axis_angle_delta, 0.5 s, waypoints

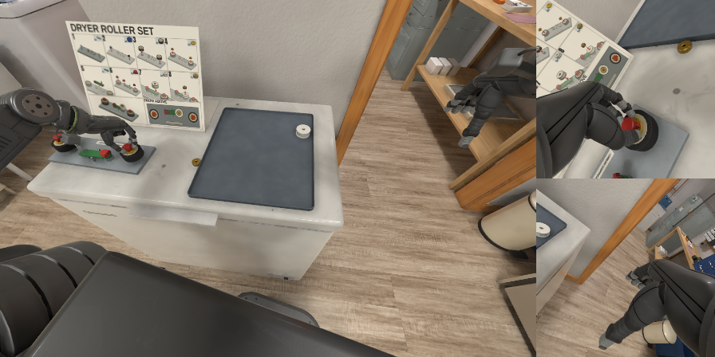R 498 -213 1092, 0 0 -100, 100 0 0, 81, tips 13 -10 103, 18 89 104, 3 89 105, -11 90 102, -24 88 86. L 398 534 910, 1 0 -100, -95 30 -1, 15, tips 14 -21 105, 21 -50 105, 2 -48 104, -9 -36 47, -18 -35 43. Base. Camera 121 22 1319, 56 18 -81, 30 -95 0

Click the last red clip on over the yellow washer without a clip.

right position: 0.1 0.1 0.0
left position: 0.0 0.1 -0.5; rotation: -0.27 0.76 -0.59 0.8; gripper: 4.5; thumb: -0.2 1.0 0.0; index: 0.0 -1.5 0.0; middle: 0.4 -2.1 0.1; ring: 0.0 0.1 0.6; little: 0.0 0.1 0.4
base: 0.0 0.0 0.0
